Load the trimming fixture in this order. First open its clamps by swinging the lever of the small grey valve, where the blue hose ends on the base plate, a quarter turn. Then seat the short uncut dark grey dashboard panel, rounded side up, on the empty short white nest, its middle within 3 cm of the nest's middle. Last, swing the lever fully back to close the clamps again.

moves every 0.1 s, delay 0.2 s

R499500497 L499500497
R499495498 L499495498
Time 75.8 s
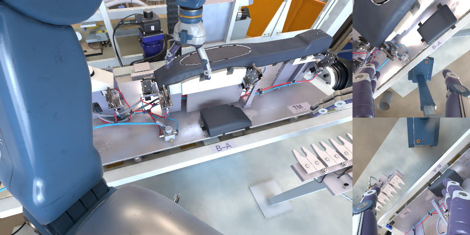C553 R607571305500600500413500550126t500425646i512574647m488574647e566497231 L510571361500600500587500451126t500575645i512426647m488426647e468497287

R499489498e512504522 L499489498e512504522
R498481498e512495522 L499481498e512495522
R498474498e512490522 L499474498e512490522
R498473498e512491522 L498473497e512491522
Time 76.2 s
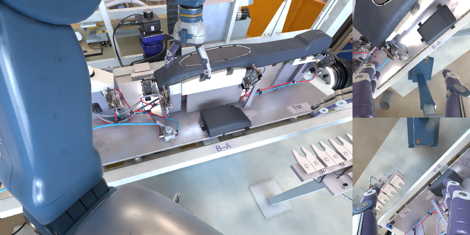C553 R607570305500600500413500550126t500425646i512574647m488574647e566498231 L510570361500600500587500451126t500575645i512426647m488426647e468498286

R499475498e513492522 L498476497e512491522
R499479498e513492522 L499479498e513492523
R499484498e513492523 L499484499e513492523
Re513500523 Le513500523
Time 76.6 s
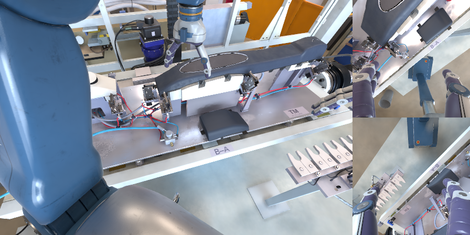C553 R607569305500600500413500550126t500425646i512574647m488574647e566498231 L510569361500600500587500451126t500575645i512426647m488426647e468498286

hold
L499499498
hold
hold
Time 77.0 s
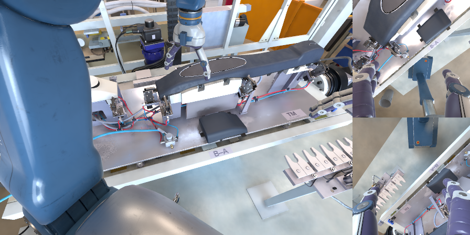C553 R607571305500600499413500550126t500425646i512574647m488574647e566497231 L510571360500600500587500451126t500575645i512426647m488426647e468497286

L494505496500503501500
L488513494500506503500
L482519491500510505500
L478523489500513506500
L475526488499515508500
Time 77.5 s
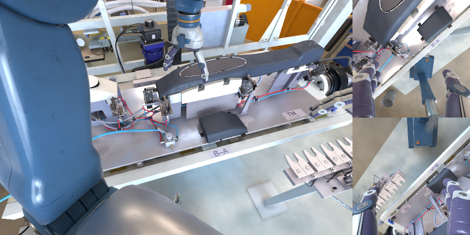C553 R607571305500600500413500550126t500425646i512574647m488574647e566497231 L508574360498600499585501447126t500575645i512426647m488426647e467497286

L473528487499516509500
L472528487499517509500
L472528487499517508500
R499499498 L474530487499517508500
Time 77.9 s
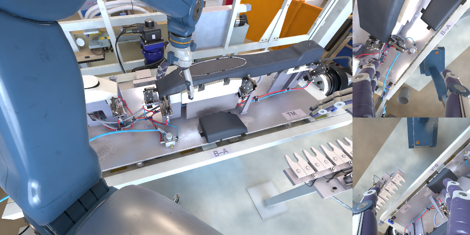C553 R607571305500600500413500550126t500425646i512574647m488574647e566497231 L500584356489599500574508433126t500575645i512426647m488426647e465496285

L474532486500517509500
L475533485500517509500
L477532485499517509500
L477531485499517509500
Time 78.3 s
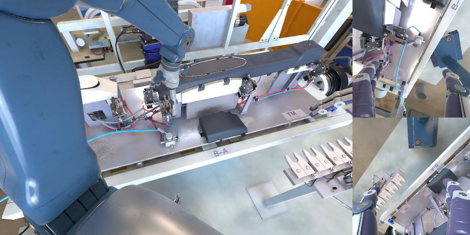C553 R607571305500600500413500550126t500425646i512574647m488574647e566497231 L488597352477597502553514416126t500575645i512426647m488426647e464496286

L479529487499517508500
L479530488498517509500
L480530490498517509500
L482530493499517508500
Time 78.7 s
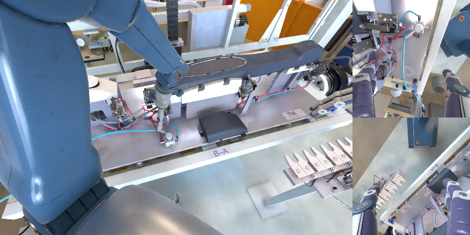C553 R607571305500600500413500550126t500425646i512574647m488574647e566497231 L477612346465593509525519405126t500575645i512426647m488426647e467497288

L485529495498517508500
L487529495498517509500
L490529495498516509500
L493530496498517509500
